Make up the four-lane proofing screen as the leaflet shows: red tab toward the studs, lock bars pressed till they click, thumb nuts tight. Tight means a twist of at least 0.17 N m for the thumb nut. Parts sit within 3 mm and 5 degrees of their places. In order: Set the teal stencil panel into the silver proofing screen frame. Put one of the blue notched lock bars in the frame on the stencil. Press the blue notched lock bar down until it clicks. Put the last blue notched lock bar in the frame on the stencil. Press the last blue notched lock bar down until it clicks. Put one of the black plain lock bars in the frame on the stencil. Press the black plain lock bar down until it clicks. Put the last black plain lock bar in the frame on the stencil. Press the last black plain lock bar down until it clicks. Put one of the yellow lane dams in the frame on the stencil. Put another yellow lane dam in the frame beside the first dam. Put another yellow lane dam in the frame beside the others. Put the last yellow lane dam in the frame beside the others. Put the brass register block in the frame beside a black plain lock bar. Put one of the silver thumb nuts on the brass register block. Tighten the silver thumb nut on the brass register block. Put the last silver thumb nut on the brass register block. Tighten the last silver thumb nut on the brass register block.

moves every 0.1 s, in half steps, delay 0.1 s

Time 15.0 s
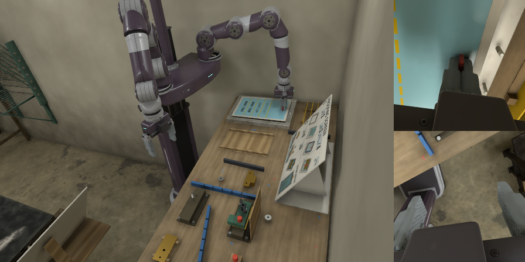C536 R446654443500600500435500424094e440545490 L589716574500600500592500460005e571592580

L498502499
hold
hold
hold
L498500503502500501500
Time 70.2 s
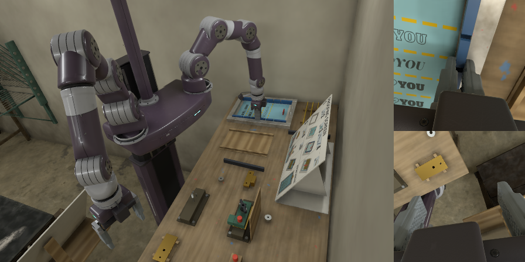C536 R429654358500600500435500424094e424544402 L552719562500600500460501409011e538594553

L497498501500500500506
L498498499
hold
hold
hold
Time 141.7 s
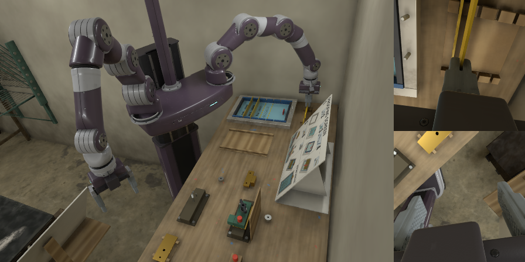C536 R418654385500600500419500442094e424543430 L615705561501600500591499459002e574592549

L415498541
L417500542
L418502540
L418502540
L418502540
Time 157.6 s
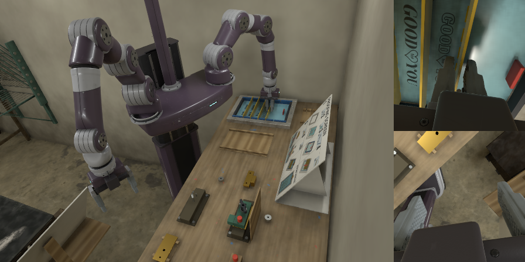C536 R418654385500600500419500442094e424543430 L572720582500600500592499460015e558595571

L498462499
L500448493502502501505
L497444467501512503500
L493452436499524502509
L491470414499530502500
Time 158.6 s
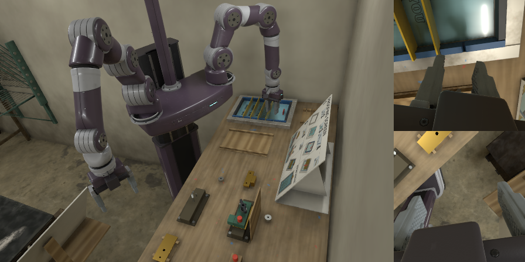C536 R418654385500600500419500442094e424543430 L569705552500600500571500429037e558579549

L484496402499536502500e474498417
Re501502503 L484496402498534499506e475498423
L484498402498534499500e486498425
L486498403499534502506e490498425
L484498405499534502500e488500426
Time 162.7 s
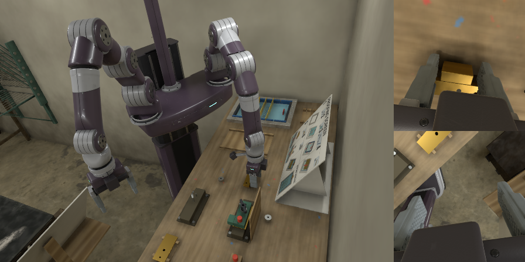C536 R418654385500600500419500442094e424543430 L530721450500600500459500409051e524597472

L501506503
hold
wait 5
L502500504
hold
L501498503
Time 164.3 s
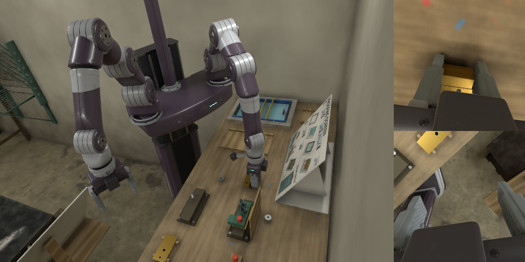C536 R418654385500600500419500442094e424543430 L531722451500600500459500409039e524599472

L501500503500500500490
hold
hold
hold
hold
L499490502
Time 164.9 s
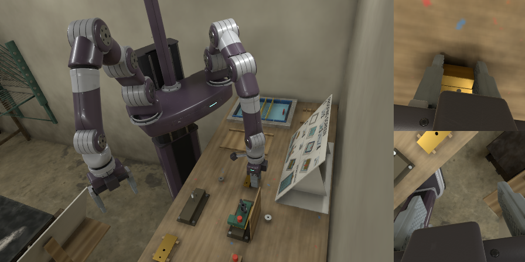C536 R418654385500600500419500442094e424543430 L531722451500600500459500409040e525599472

L499480502
L499464502
L501450506500498500500
L512438519
L523438538
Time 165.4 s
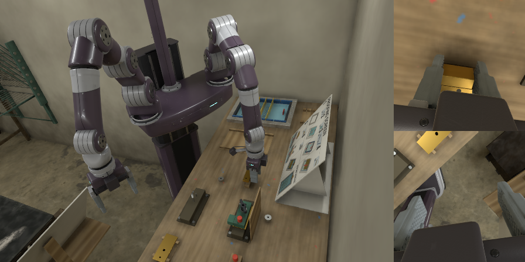C536 R418654385500600500419500442094e424543430 L531714451500600500460500409040e524592473

L534460559
L541484573
L547496579
L547496582
L546494581e537490547
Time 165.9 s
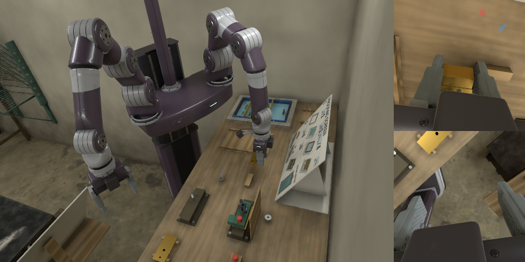C536 R418654385500600500419500442094e424543430 L541707468500600499460499409040e531582483

L545492578e537490550
L547492579e539492551
L548494580e542494553
L547496582e540498556
L547496582e539498558
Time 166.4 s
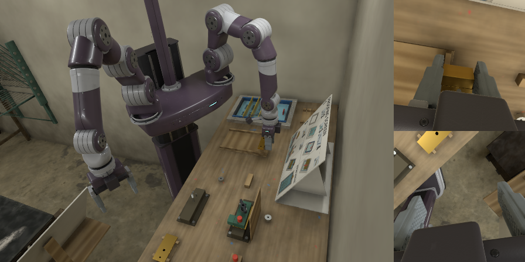C536 R418654385500600500419500442094e424543430 L554705489500600499460499409040e542580498

L546498584e536500559
L545498583e534502559
Re501500503 L546496581e526502559
L548496580
L552498578
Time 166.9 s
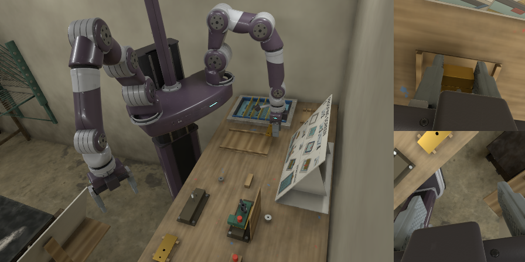C536 R418654385500600500419500442094e424543430 L566705511500600499460499408040e550580514

L553498576
L554498575
L557498571
L559498571
L558498572
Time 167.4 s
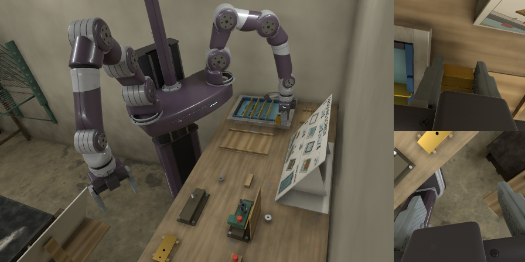C536 R418654385500600500419500442094e424543430 L581705530500600499460499408040e557582529

L557498574501502498500
L557500574
L556500576
L553498576
L553498576
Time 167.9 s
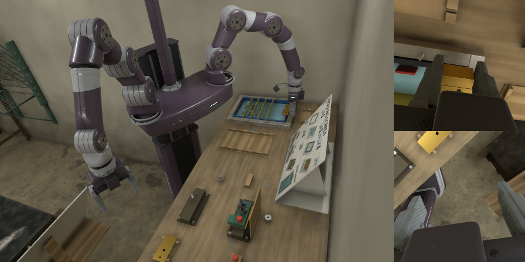C536 R418654385500600500419500442094e424543430 L597706550500600499459499409040e563587541

L551500573
L541508559
L530514545
L520514529
L509510515
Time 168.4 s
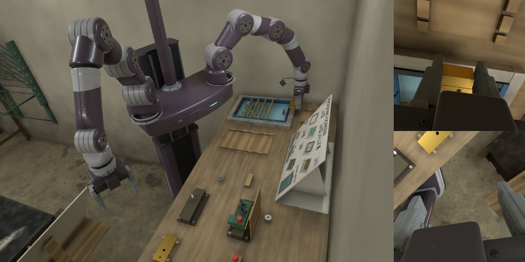C536 R418653385500600500419500442094e424543430 L608708565500600499459499409040e567595551

hold
hold
hold
L497498501
hold
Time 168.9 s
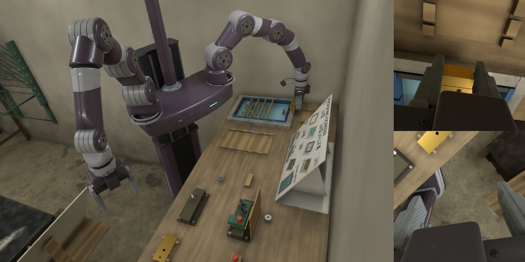C536 R418654385500600500419500442094e424543430 L608710566500600499459500409040e568597552

L497502501
L496506500
L494508498502502501500
L494506498
L497506498
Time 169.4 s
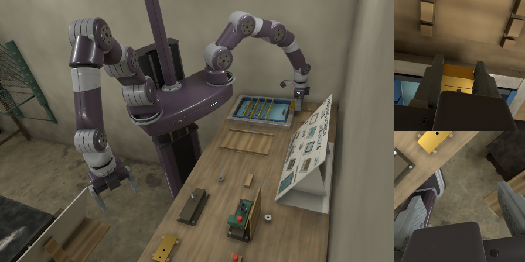C536 R418653385500600500419500442094e424543430 L608712566500600500458500409040e568599552

L497506498
L497504501
L499504502
L499504502
L497504501
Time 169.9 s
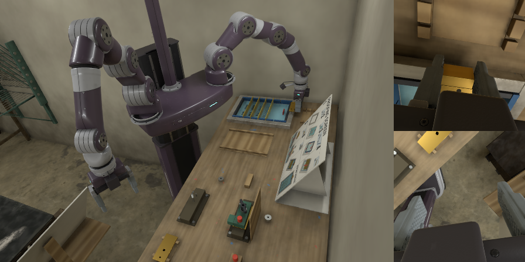C536 R418654385500600500419500442094e424543430 L608714566500600500458500409040e569601552

hold
L498498499
hold
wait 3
L496496500
hold
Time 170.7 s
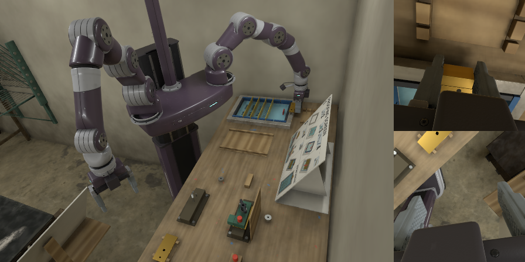C536 R418654385500600500419500442094e424543430 L608715566500600500458500409040e569602552

L497496498
hold
hold
L497496501
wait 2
L497498501
L497500501
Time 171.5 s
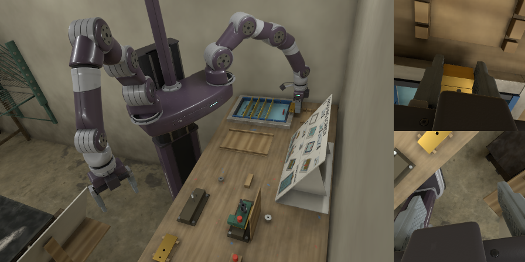C536 R418654385500600500419500442094e424543430 L607715566500600500458500409040e569602552

L499500502
hold
L498498499
hold
L497498501
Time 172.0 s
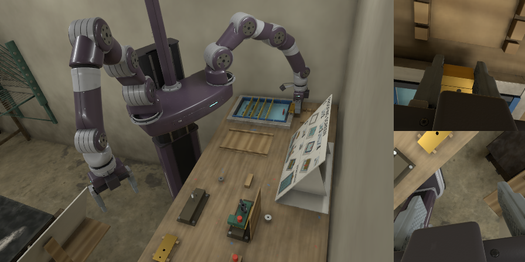C536 R418653385500600500419500442094e424543430 L607716566500600500458500409040e569602552

L497498501
L497498501
L497498501
L497500501
hold
L497496501
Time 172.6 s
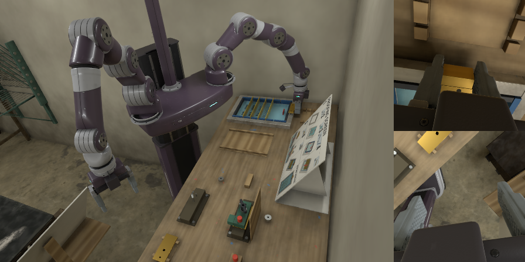C536 R418654385500600500419500442094e424543430 L607717566500600500458500409040e569603552

L498496499
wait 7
L497498501
hold
hold
L498498499
L498500499
hold
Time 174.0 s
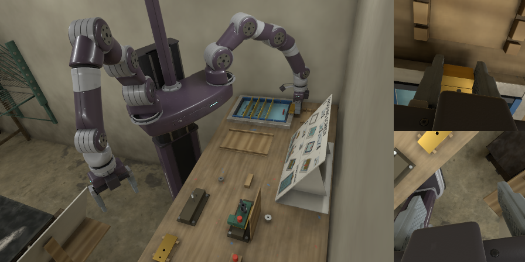C536 R418653385500600500419500442094e424543430 L607717566500600500458500409040e569603552

L497500501
hold
L497498501
L499500502
hold
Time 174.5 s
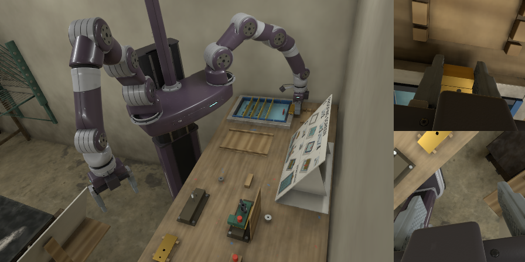C536 R418654385500600500419500442094e424543430 L607718566500600500458500409040e569604552

L499500502
L497500501
L497500501
L497500501
L498500499
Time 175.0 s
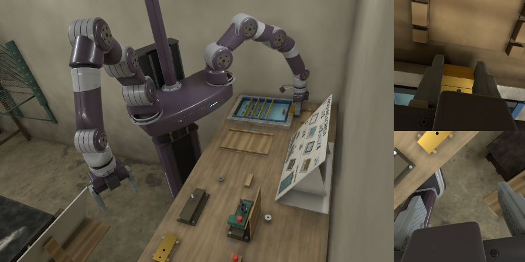C536 R418654385500600500419500442094e424543430 L607719566500600500458500409040e569605552

L498500499
L497500501
L497500501
hold
L497498501
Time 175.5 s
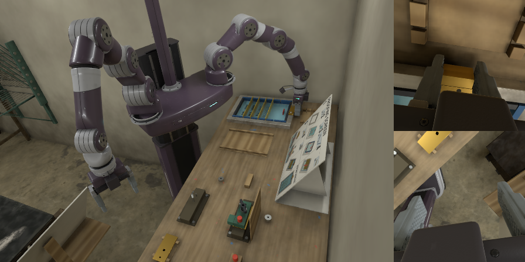C536 R418654385500600500419500442094e424543430 L607720566500600500458500409040e570606552

L497498501
L497498501
L497500501
hold
L497498501
L497498501
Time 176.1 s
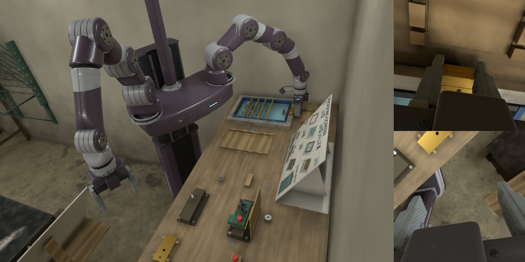C536 R418654385500600500419500442094e424543430 L607721566500600500458500409040e570607552

L498498499
L498500499
hold
L497500501
hold
L497496501
hold
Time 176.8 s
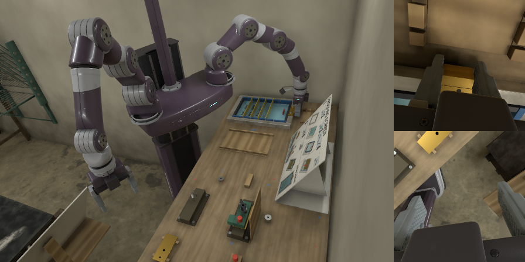C536 R418654385500600500419500442094e424543430 L607721566500600500458500409040e570607552

hold
hold
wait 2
L500498500500500500514
L500498500500500500512
L497498501
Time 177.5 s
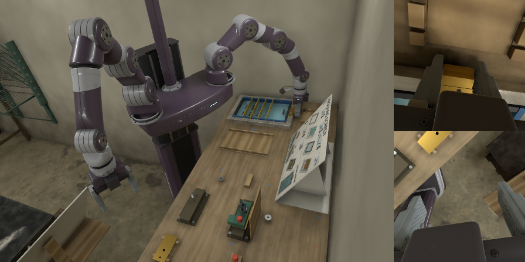C536 R418654385500600500419500442094e424543430 L608721566500600500458500409052e570607552

hold
hold
hold
L497490501
L497480501
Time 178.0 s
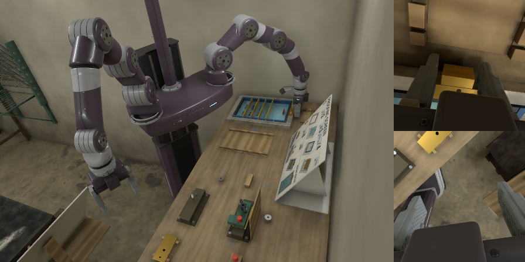C536 R418654385500600500419500442094e424543430 L607721566500600500458500409052e570607552

L497464501
L496446500
L488430490
L477426473
L463444450
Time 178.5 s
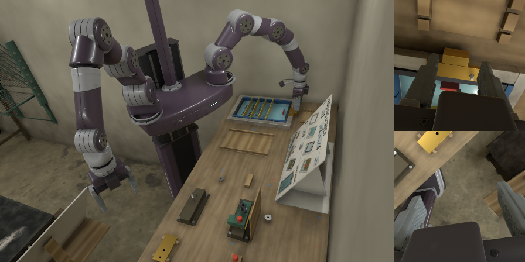C536 R418653385500600500419500442094e424543430 L606708565501600500458500409052e568596551

L450470433
L446488425
L442496423
L440498422
L440498422
